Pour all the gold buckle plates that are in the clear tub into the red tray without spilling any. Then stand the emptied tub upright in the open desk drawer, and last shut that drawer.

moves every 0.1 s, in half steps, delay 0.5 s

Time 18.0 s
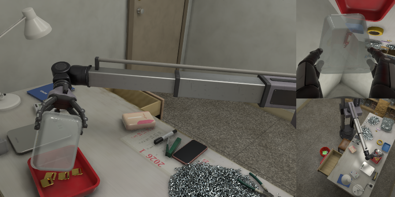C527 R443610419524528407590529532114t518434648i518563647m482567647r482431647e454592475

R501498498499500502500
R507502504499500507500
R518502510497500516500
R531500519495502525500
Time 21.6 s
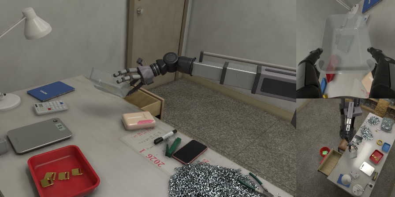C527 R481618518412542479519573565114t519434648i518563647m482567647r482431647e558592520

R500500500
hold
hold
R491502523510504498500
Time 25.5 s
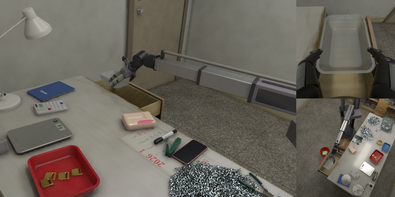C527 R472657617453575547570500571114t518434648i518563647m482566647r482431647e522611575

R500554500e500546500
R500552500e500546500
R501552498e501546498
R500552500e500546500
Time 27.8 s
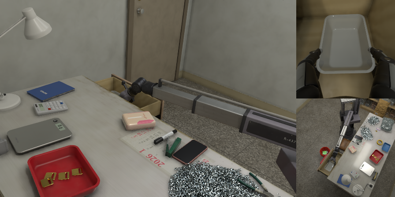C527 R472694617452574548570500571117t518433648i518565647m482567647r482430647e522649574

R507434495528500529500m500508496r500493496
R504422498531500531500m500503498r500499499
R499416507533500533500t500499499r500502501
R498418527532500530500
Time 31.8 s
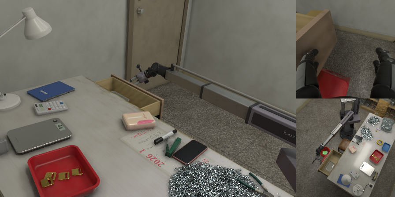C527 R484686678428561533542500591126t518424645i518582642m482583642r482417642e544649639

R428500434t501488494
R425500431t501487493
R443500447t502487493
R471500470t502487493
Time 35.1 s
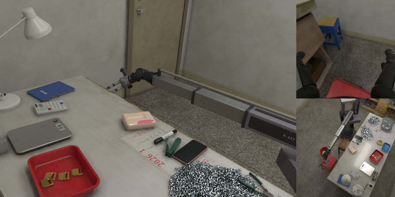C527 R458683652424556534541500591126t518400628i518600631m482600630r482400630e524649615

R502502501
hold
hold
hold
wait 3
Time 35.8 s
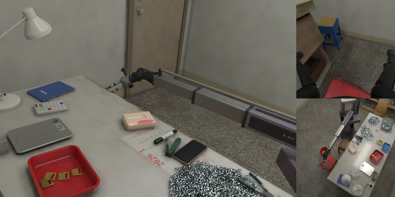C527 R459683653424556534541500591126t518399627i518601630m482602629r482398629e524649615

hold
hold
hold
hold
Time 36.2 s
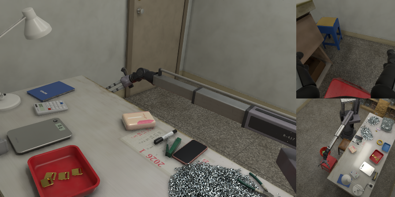C527 R459683653424556534541500591126t518399627i518601630m482602629r482398629e524649615

hold
hold
hold
hold
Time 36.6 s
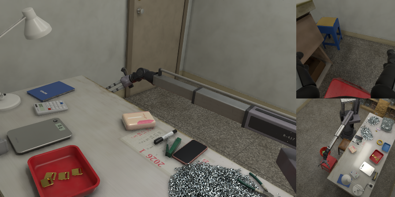C527 R459683653424556534541500591126t518399627i518601630m482602629r482398629e524649615

done
